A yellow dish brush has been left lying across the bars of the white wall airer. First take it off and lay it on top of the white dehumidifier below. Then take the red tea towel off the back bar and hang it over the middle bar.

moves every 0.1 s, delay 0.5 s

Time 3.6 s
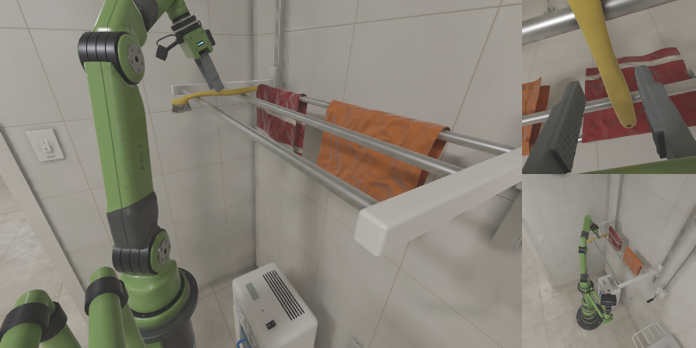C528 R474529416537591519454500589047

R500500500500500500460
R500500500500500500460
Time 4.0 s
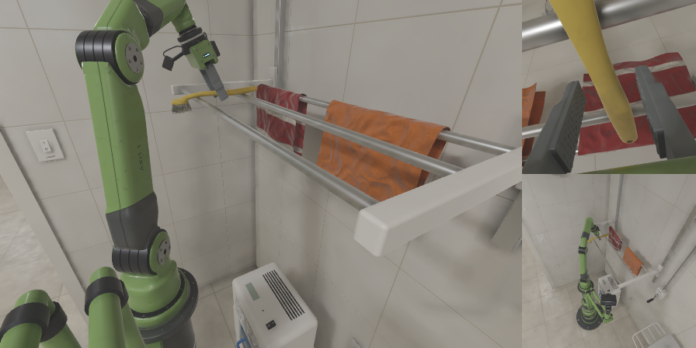C528 R475533417536592519453500588047

hold
R499498500
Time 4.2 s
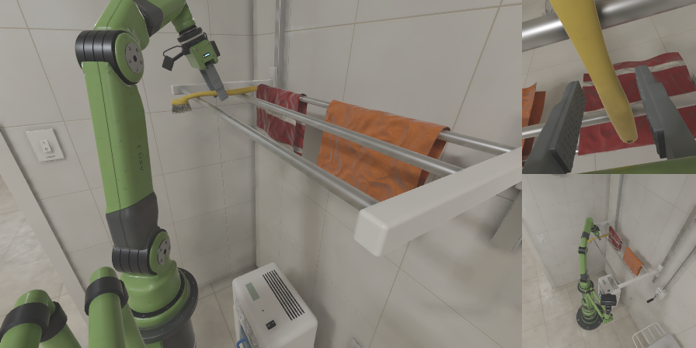C528 R475533417536592519453500588046

R497490500
R493481500
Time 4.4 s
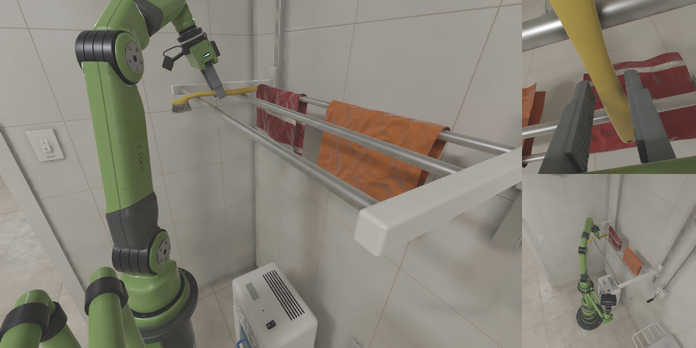C528 R475533417536592519453500588022

R490472500
R489469500500500499500
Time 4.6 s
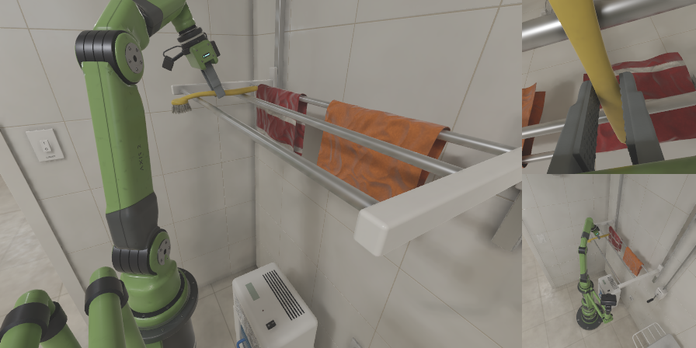C528 R475533417536592519453500588020

R492477500
R496491500500500500500
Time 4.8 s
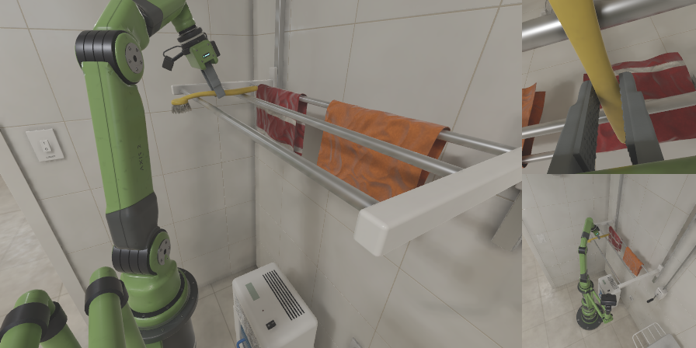C528 R475533417536592519453500588020

R500499500
hold
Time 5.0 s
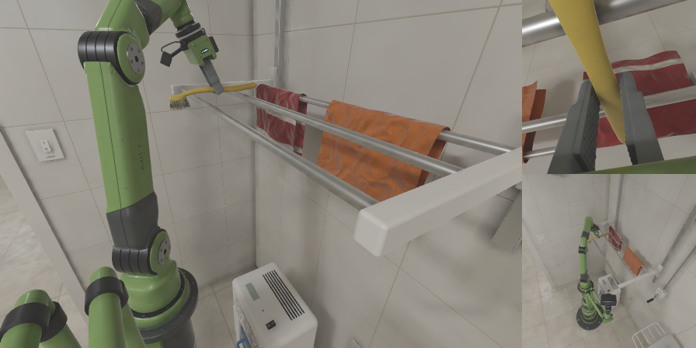C528 R474530417536592519453500588020

hold
R490498488501503505500
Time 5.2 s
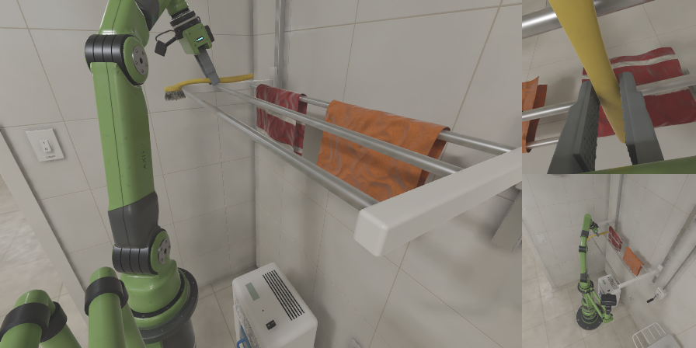C528 R472524417536591519453500588020

R479496476503505510500
R468493463505508515500
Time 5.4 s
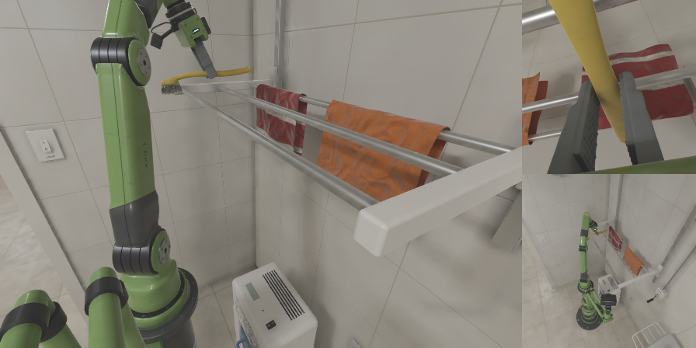C528 R471521417536591519453500588020

R464493458505509517500
R462492454504510518500
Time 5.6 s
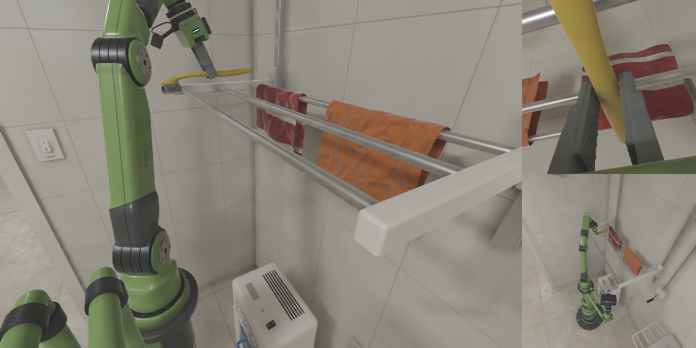C528 R471521417536591519453500588020

R463493454504510518500
R464495455503510519500
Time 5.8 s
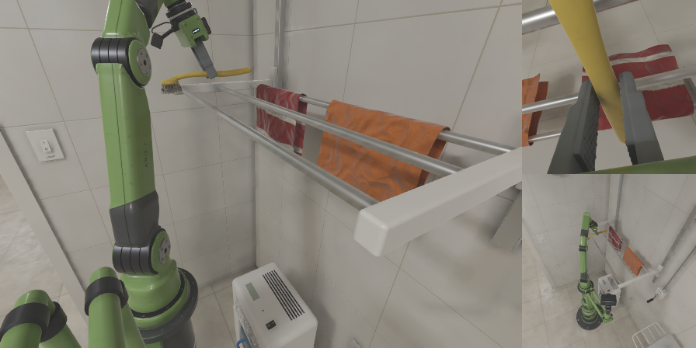C528 R470521416535592519454499589020

R465499455502510519500
R469507458499512518500
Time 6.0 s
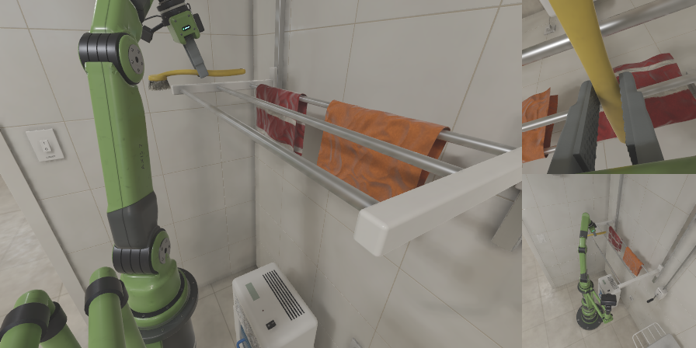C528 R464520409527594521459492591020

R474518462497513516500
R485535475493514510500
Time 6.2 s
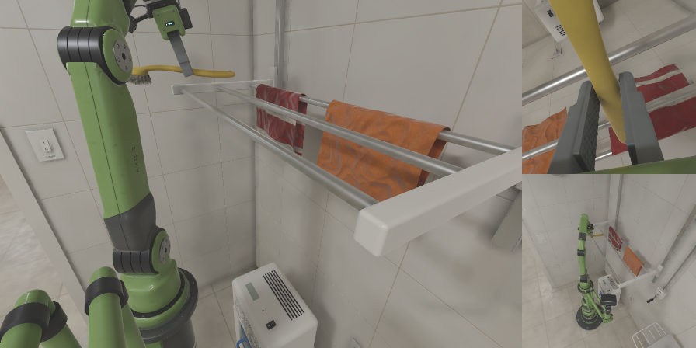C528 R457518400517596522467484593020

R496550488490513505500
R505559501489512500500
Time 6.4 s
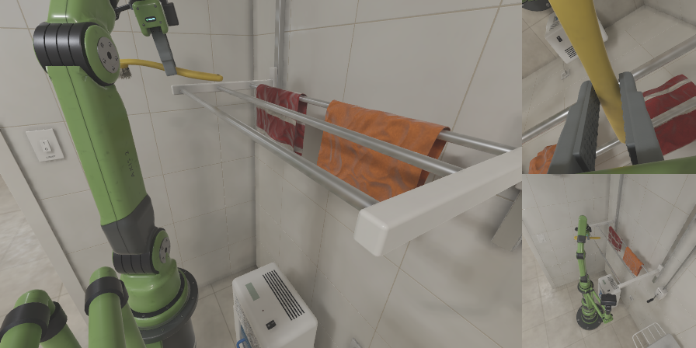C528 R450517391507597524475478594020

R510560508490511497500
R512559513491510495500
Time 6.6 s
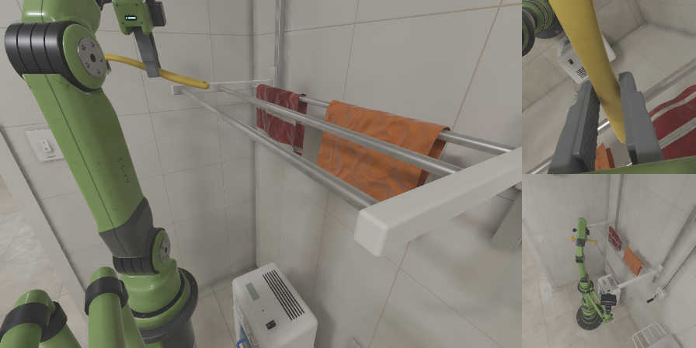C528 R444518383497597524485475596020

R512558514492509495500
R513558514493508495500
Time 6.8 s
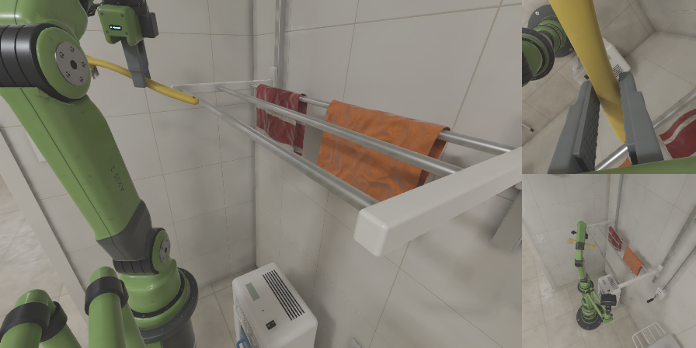C528 R440524377491597522496478597020

R514557514493508494500
R514557515493508493500
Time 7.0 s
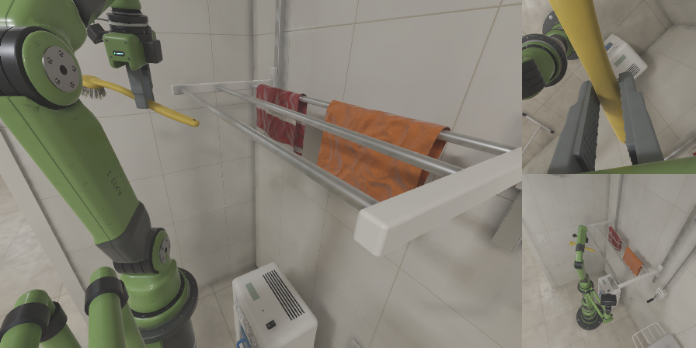C528 R441535377492599515504486599020

R513558515493508493500
R513557514494508493500
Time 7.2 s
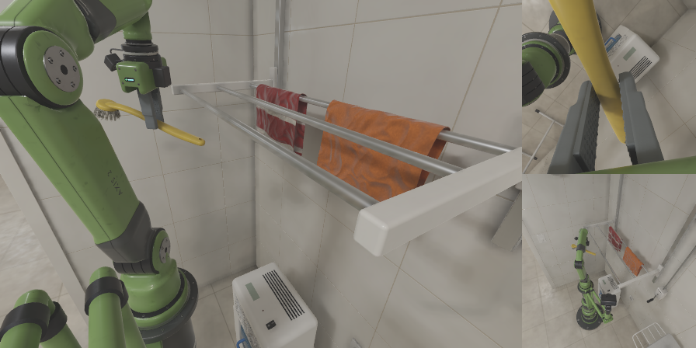C528 R443547379496600509511492599020

R513557514494508494500
R513556515495507494500
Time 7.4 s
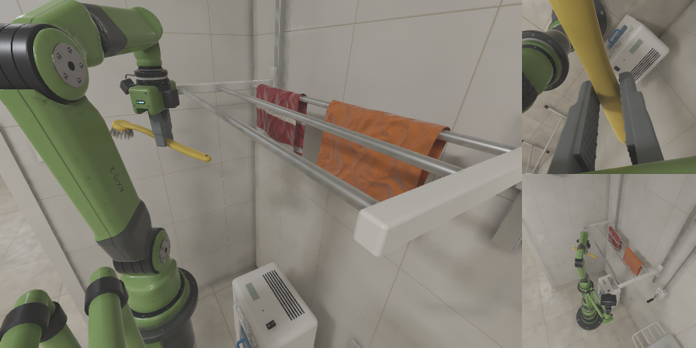C528 R445558382499600503516497599020

R512556515495507494500
R512557514495507493500
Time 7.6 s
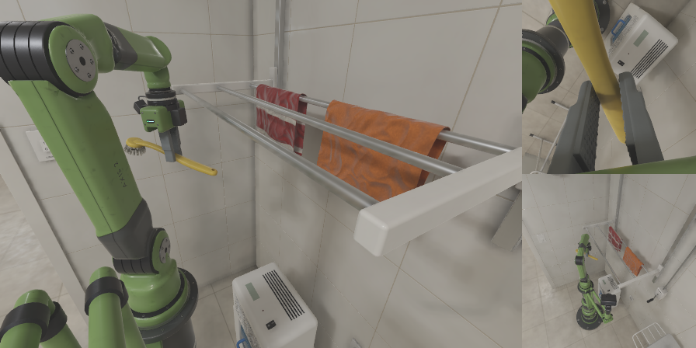C528 R448570384504600498522501598020

R513558514494508493500
R513557513495508493500
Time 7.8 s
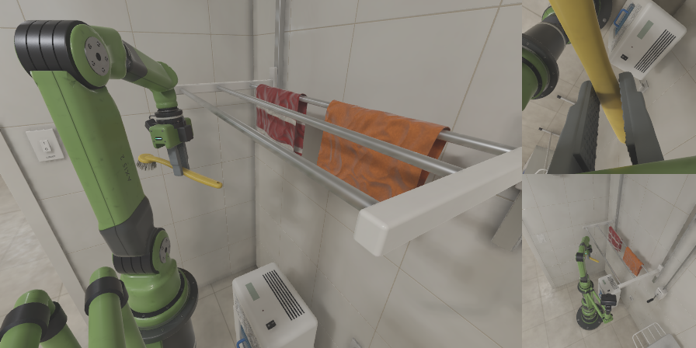C528 R451581387508599493527505596020

R513557513495508494500
R511557512496507494500
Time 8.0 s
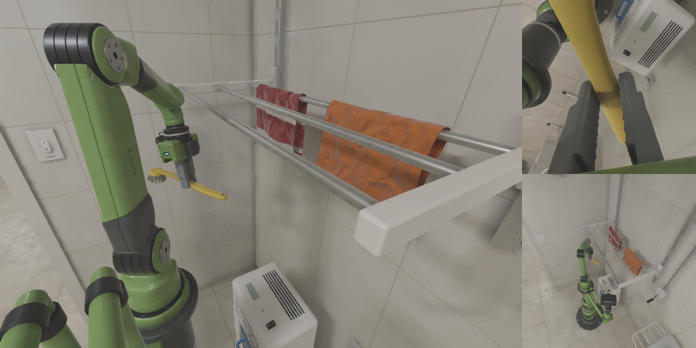C528 R453592390512599488533508594020

R509558512496507493500
R506558511497507493500
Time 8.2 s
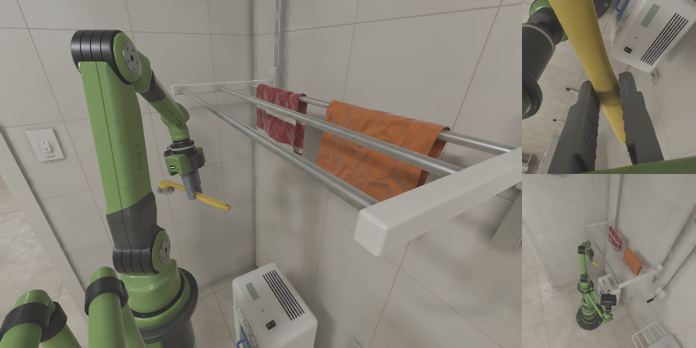C528 R455604393516597484538509592020

R505559511497507493500
R507559509498508493500
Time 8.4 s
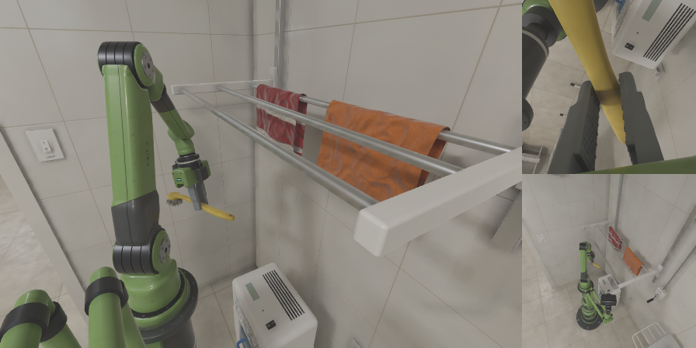C528 R458615395519596478543512589020

R511558507500508493500
R519556505501509494500
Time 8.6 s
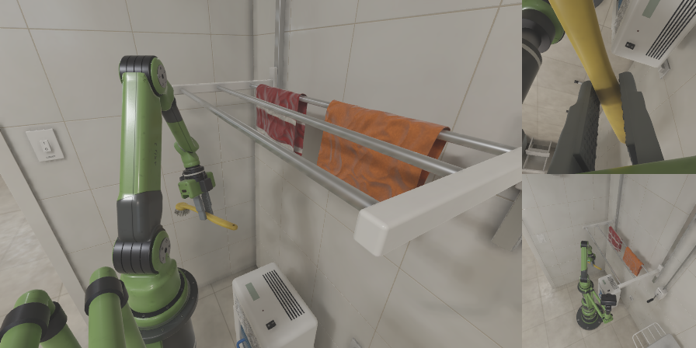C528 R460626397522594474548513587020

R527552503502509497500
R537546500504510499500
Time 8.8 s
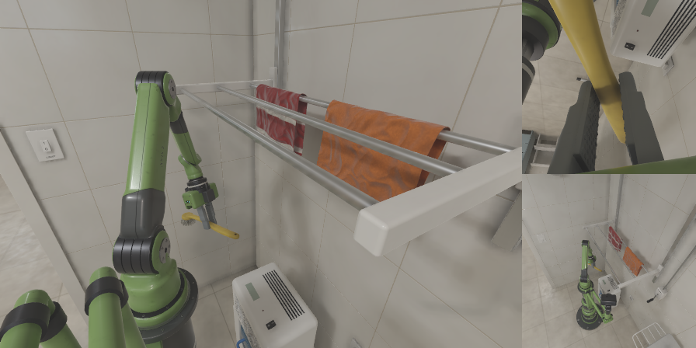C528 R462638399525592470553512584020

R544539497505511502500
R549533496507511503500
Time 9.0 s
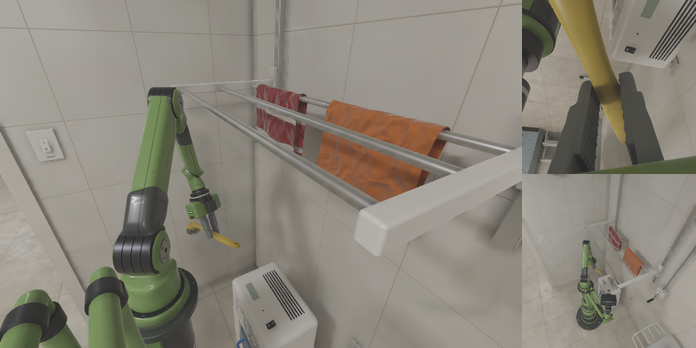C528 R463650401528590467558512581020

R551530495507511504500
R551527494508511504500
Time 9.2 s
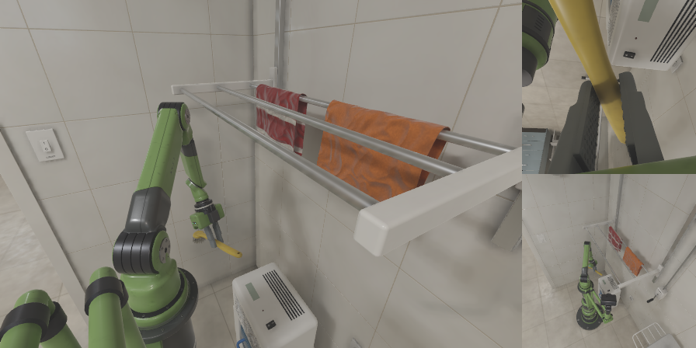C528 R466661402530589465563509577020

R553527493509511504500
R552528493509510503500
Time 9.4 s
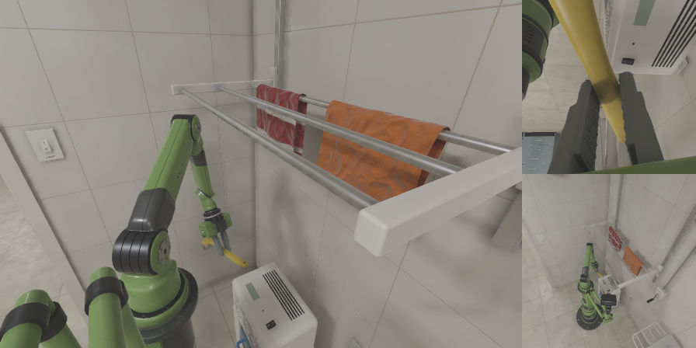C528 R473670402529589465568507573020

R550532493509510502500
R541540493507508501500
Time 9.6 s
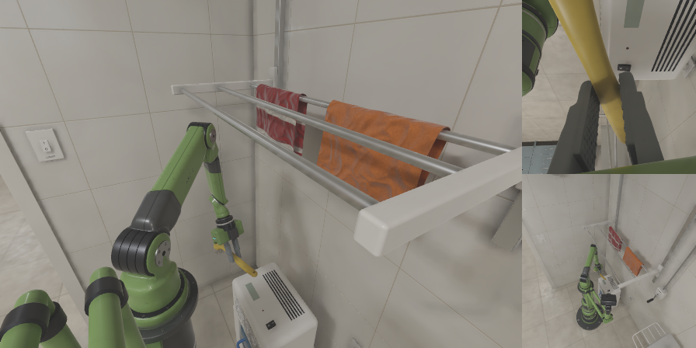C528 R482677401524591466574506567020

R531547493506506501500
R518550495504503500500
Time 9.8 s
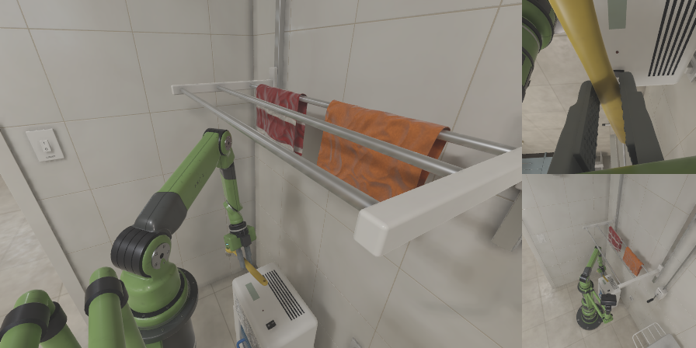C528 R492683400518593469578505562020

R509545497
R503536499
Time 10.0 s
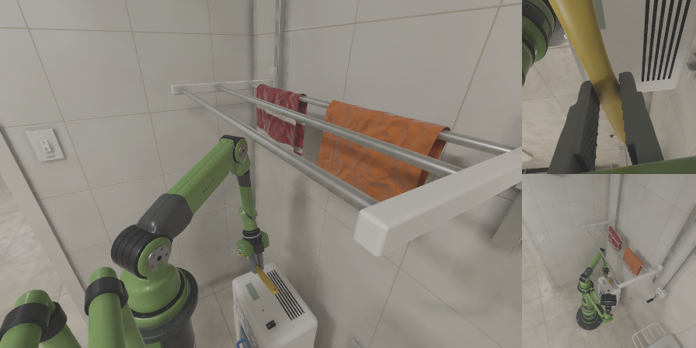C528 R502689399514596474583503556020

R501524500501500500518
R500512501
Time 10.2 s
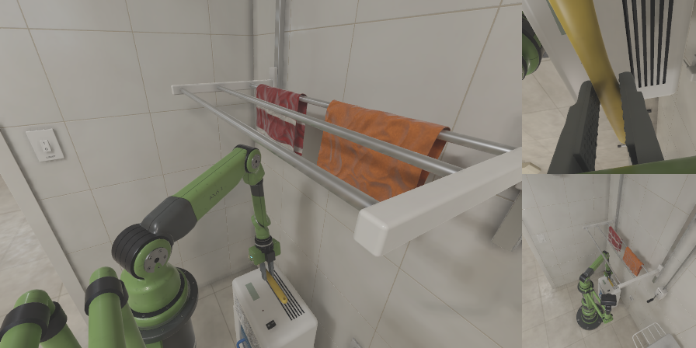C528 R511696397511597478586502551020

hold
R500500500
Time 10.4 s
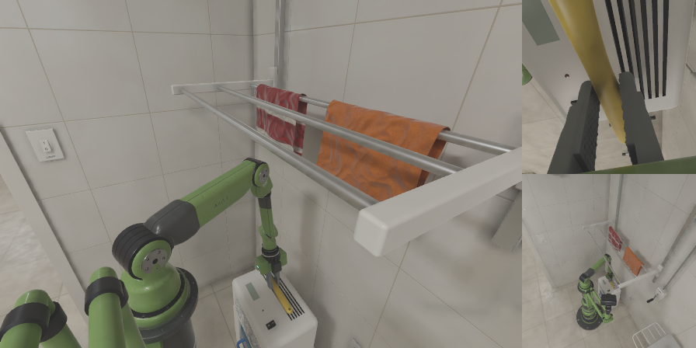C528 R515706396510598480588501548020

hold
hold
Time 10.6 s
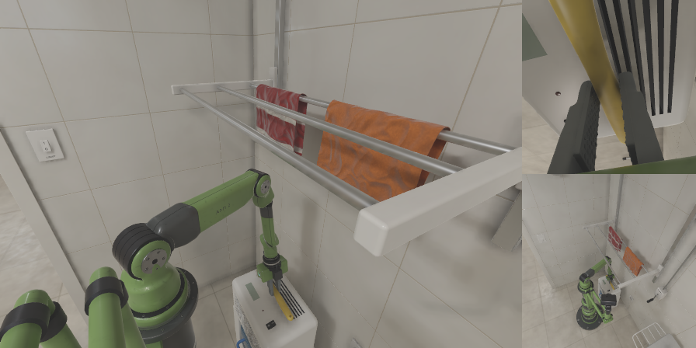C528 R516714395510598481588500548020

hold
hold
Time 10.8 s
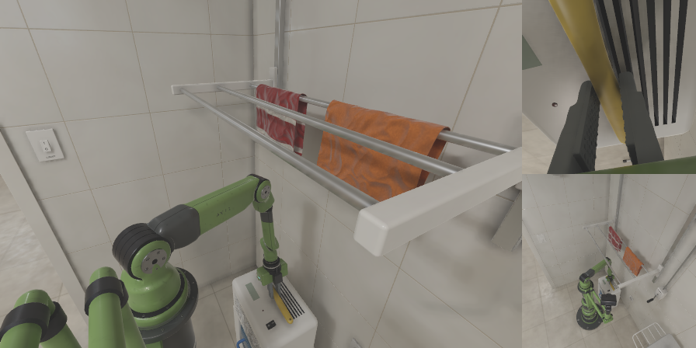C528 R516717396510598481588500548021

hold
hold
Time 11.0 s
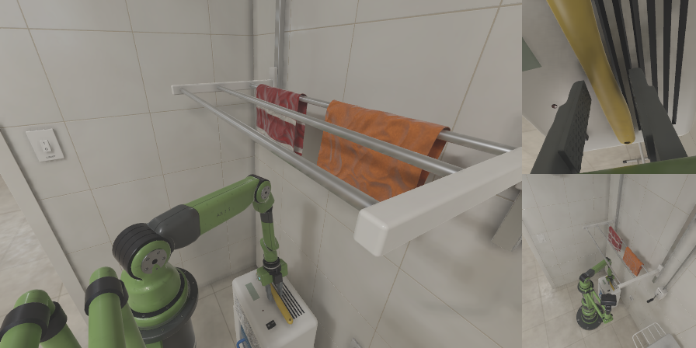C528 R516717396510598482588500548038

R499500501
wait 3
R498485501499500499500
R495470503498499499500
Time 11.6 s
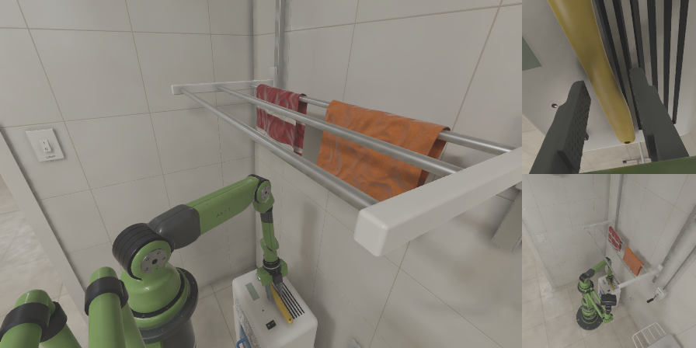C528 R516717396510598482588500548038

R487455509497498498500
R477452512496498498506
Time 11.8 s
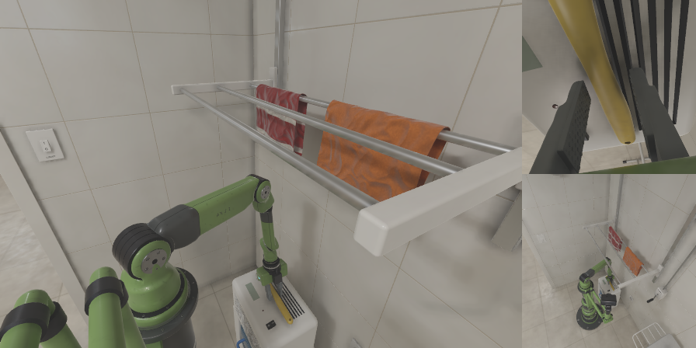C528 R516717396510598482588500548038

R467453515496497496500
R459459516495497495500
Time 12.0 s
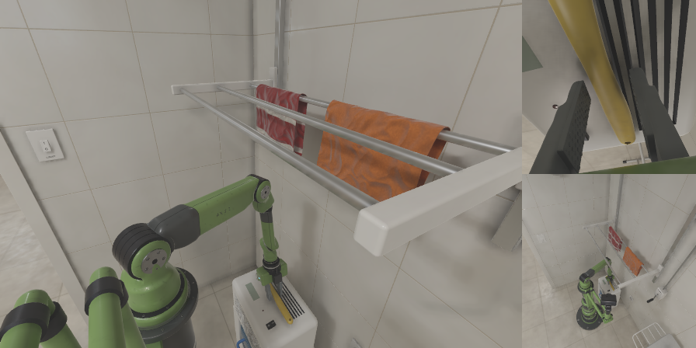C528 R516717396510598482588500548038

R453464515495496495500
R451467514495496495500
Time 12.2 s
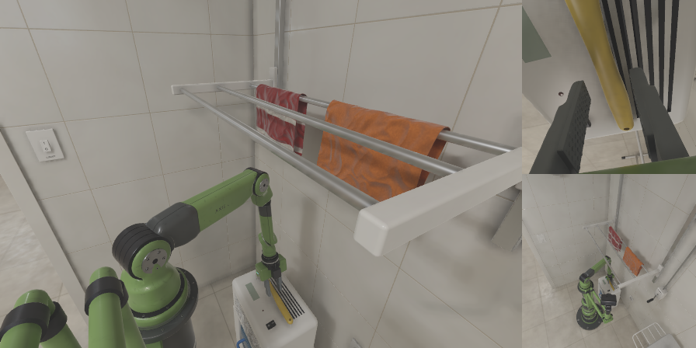C528 R514710397511597480587500549038

R450469511496496495500
R449469509497496495500
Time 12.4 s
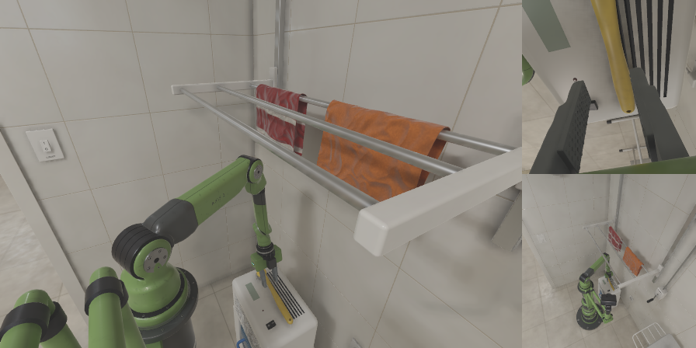C528 R510700399513597478586499550038

R449467507498496495500
R451464505499496496500
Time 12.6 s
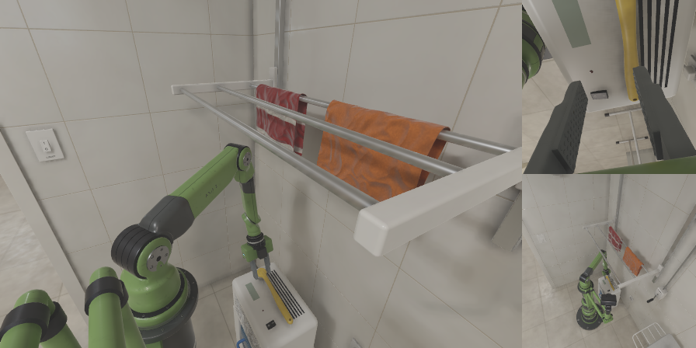C528 R501692403518595476585497553044

R457459504500497498500
R463453502502497500500
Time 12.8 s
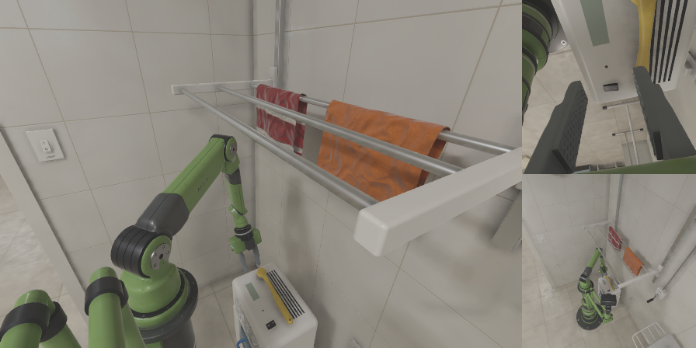C528 R492686405522594473583496555044

R473448500503498502500
R481444497505498504500
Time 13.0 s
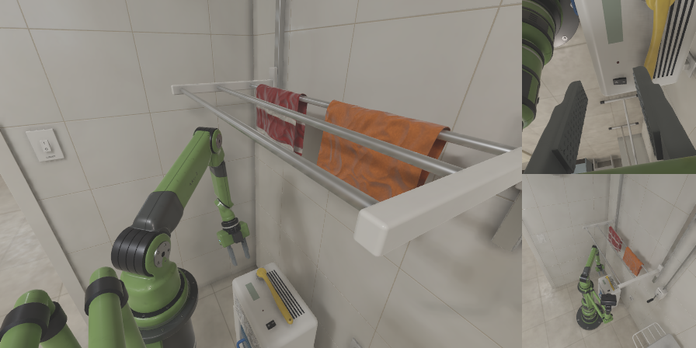C528 R482679407526593473582494558044

R489441494506498505500
R494440492507498506500
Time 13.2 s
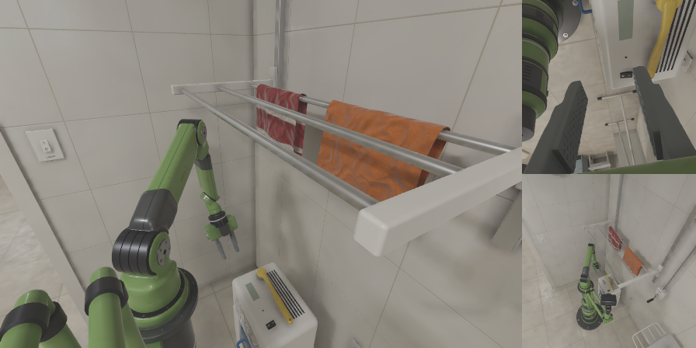C528 R472672408530592473580492560044

R496440491508499506500
R496441490509499506500
